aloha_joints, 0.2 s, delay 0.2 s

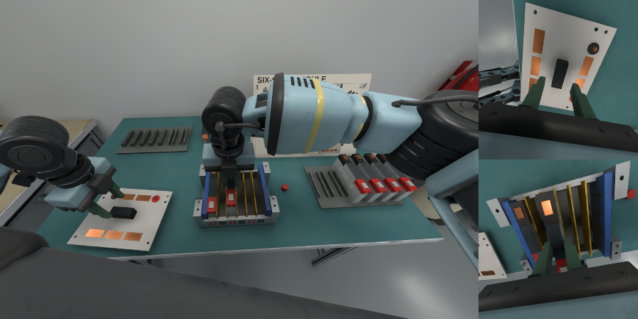R joints 121 2 -93 91 -84 87 -103, 425 74 118, -1 0 -100, 21 -98 0, 22. L joints 135 88 -111 137 91 -89 144, 323 368 95, -1 -1 -100, 100 8 -1, 46. Torso joints 422. Base. Head 9 48. Camera 185 12 478, 66 11 -74, 16 -99 0
[2.360, 1.530, -1.936, 2.395, 1.581, -1.552, 2.517, 0.42, 2.115, 0.030, -1.624, 1.590, -1.458, 1.523, -1.795, 0.20, 0.422, 0.000, 0.000, 0.000, 0.158, 0.832]

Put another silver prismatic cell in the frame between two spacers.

[2.360, 1.530, -1.936, 2.396, 1.581, -1.552, 2.517, 0.42, 2.109, 0.031, -1.628, 1.594, -1.466, 1.517, -1.792, 0.00, 0.422, 0.000, 0.000, 0.000, 0.157, 0.832]
